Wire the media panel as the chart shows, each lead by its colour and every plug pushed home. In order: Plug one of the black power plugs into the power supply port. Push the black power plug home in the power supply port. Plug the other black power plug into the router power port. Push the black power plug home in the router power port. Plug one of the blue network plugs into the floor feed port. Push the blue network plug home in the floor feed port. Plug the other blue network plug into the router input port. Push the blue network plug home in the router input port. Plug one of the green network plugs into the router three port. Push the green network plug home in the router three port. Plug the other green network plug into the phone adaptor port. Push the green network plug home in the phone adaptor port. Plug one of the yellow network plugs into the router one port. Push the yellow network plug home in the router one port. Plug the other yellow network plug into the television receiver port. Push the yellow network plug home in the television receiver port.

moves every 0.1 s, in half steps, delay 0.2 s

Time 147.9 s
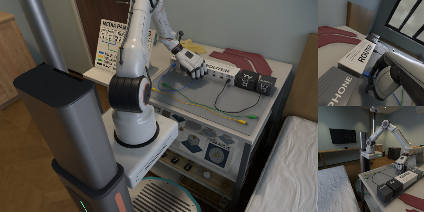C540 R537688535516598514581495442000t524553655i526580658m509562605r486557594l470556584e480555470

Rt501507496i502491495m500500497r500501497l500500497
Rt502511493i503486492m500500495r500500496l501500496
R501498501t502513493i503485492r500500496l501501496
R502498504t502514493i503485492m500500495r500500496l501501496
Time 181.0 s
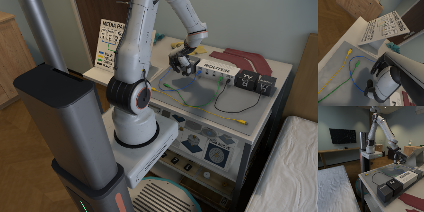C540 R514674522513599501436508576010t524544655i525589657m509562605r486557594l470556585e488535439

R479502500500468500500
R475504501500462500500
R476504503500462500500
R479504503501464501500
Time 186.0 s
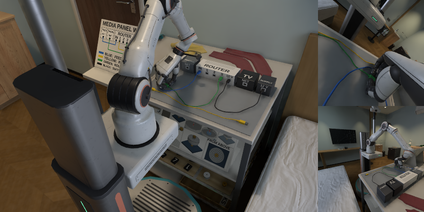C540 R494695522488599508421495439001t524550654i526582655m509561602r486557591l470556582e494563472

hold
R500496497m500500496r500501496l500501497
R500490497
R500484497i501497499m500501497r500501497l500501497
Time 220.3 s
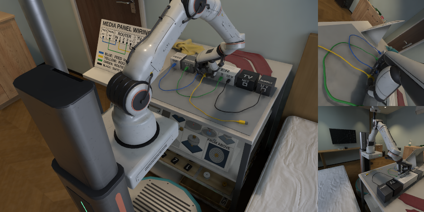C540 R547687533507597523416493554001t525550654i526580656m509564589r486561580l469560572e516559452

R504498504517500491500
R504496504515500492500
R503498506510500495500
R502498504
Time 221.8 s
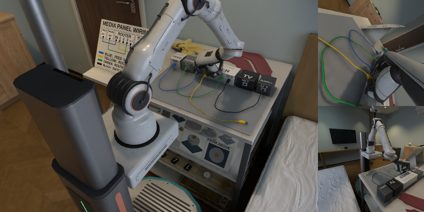C540 R547686533509592539417485554005t525547655i526583656m509564589r486561580l469559572e517557448

R492508488509502514500i500502500m500497510r500495506l500498504
R492508488509502511500m500498511r500498508l501498507
R495506490506502505500t500501500m499500508r500499505
Rm499501506r500499504
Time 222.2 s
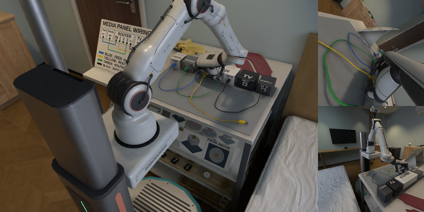C540 R546687531501590544420475555006t525546655i525586656m509561597r486557585l469557576e520559447

Rm500500503r500500503l500500502
Rm500500502r500500503l500500502
Rr500500503l500500502
Rr500500503l501500502
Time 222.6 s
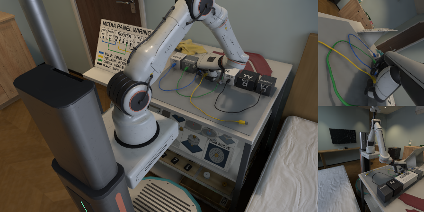C540 R545688530501589545421473555006t525547655i525587656m509561604r486557590l469556581e521560447

Rt500503500i500498500l501499502
R500500500t500505500i500496501l501499502
R500500503i500495500
Rt500503500i501495500
R500498500t500498500i501494500
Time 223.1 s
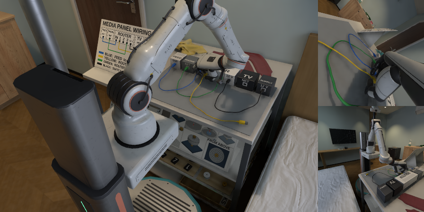C540 R546688531500589545421473555000t525551655i525584657m509561605r486557594l470555585e521560447

hold
Rt500503498i500497498
Rt500513494i501492494m500500497r500501497l500501497
Rt502520490i503485490m500500495r500500496l501500496
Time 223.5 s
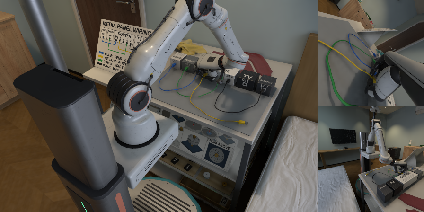C540 R546688531501589545421473555000t525549655i526579657m509561605r486557594l470555585e521560447

Rt502520490i504483489r500500496l501501496
Rt501517492i504482489m500500495r500500496l501501496
R504498504i504483490m500500496r500500496
R506496505t501515494m500500496r500501496l500501497
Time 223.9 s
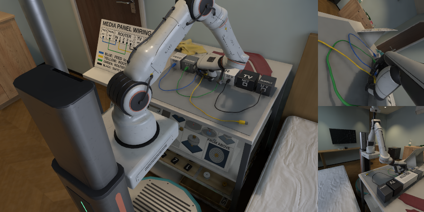C540 R545688531500589545421473555000t527557651i526578655m509562600r486557590l470556580e521560447

R506496508m500500496r500501496l500501497
R508496510m500500496r500501496l500501497
R509496511t501516493m500500496r500501496l500501497
R512496511i504482490m500501496l500501497
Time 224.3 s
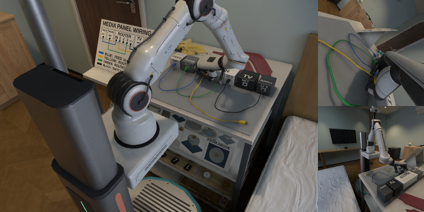C540 R546688531500589545421473554000t527557651i526578656m509562594r486558584l470558576e521561447

R510496509r499501498
R510496509m500502498r499502498
R511496512
R512496514
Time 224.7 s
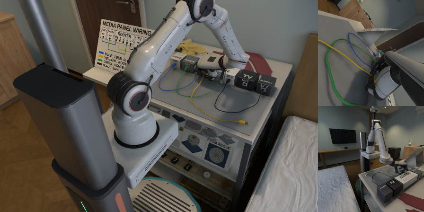C540 R546689532500589545421473554000t527557651i526578656m509563589r486559581l469559573e521561448

R515496516r500502499
R516496518
hold
hold
hold
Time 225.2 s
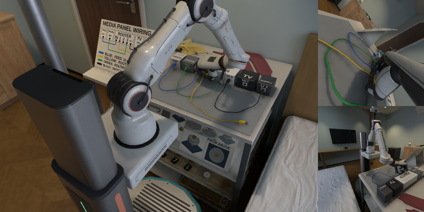C540 R546689532500589546420472554000t527557651i526577655m509564589r486561580l469559572e522562448

R515494513499502501500
R512496511
R509496508
R507496507
R504496504
R501496501
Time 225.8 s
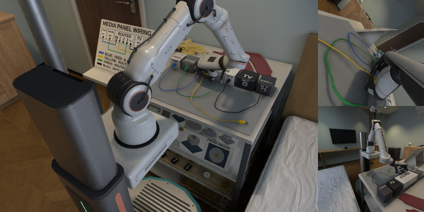C540 R546689532500589546421472554000t527557651i526577656m509564589r486561580l469559572e522561448

R501498499
R498498496
R498498496
Rt501515493i504483490
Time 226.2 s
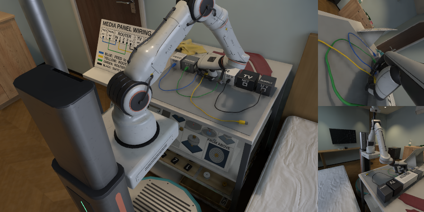C540 R546688531500589546421472555000t526557652i526578656m509564589r486561580l469559572e521561448

Rt500511496i503487493m500501499r499501498l500501499
Rt500507498i502491495m500501498l500501498
Rt500506498m500500499l500500499
hold
Rm500499501r500500501l501500501
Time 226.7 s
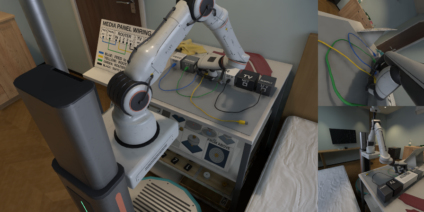C540 R546688531500589545421472555000t526556653i527578657m509565587r485562578l468560571e521561447

hold
Rm500500501l500500501
Rt500503499i501496497m500499504r500499502l501498503
R500498497t499494501i499504499m500497510r500498506l502495505
Rt499489503i499510500m500501511r501495510l501498507
Rt499488503i498510500m500500512r500497511l501499506
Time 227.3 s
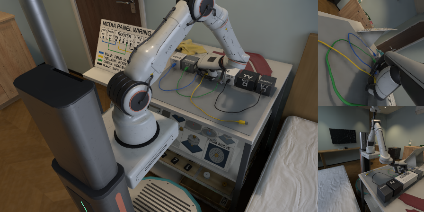C540 R546689531500589545421472555000t525553653i526581656m509561596r486559584l469556576e521561447

Rt500493500r500499507l501500503
Rt500498499r500500503l500500502
Rr500500502l500500502
Rl500500502
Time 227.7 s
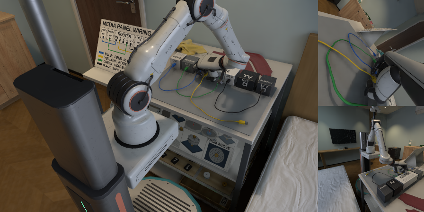C540 R546688531500589545421472555010t524544654i525590657m509562605r486557593l469556582e521561447

Rl501500502
Rl501500502
R499496499
R496492499l500499501
R496484496
R495478493
R497472492
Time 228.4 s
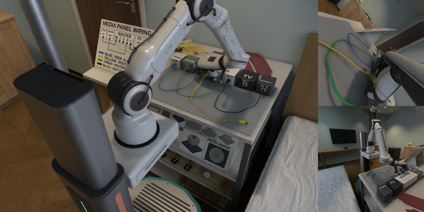C540 R546687531500589545421472555010t524544654i525590657m509562605r486557594l470555584e521560447

R497472492
R497482494
hold
hold
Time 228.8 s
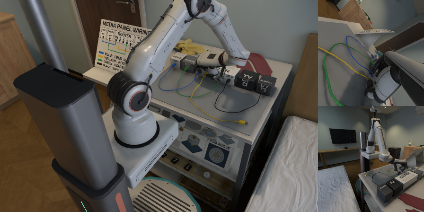C540 R545682530500589545421472555010t524544654i525590657m509562605r486557594l469555584e519556445

R499498499
hold
hold
R505492486500506500500
R511486470497510500500
